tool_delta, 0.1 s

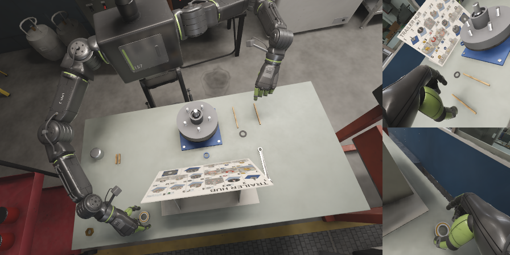R -297 855 -17, 28 94 19, 62 -3 -79, 45, tips 15 7 124, 15 91 126, 6 44 74, -10 40 66, -22 39 59. L 208 746 479, 1 100 0, 39 0 92, 35, tips 15 -12 124, 15 -81 125, 6 -43 74, -10 -41 66, -21 -39 60. Base. Camera 1761, -10 91 40, 99 11 0

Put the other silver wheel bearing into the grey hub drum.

R497500509500500500491t500507500i500491500m500500499r500500500l501500499 L500500500500500500501t500501500i500500500m500500499r500500499l500500500 B500500500
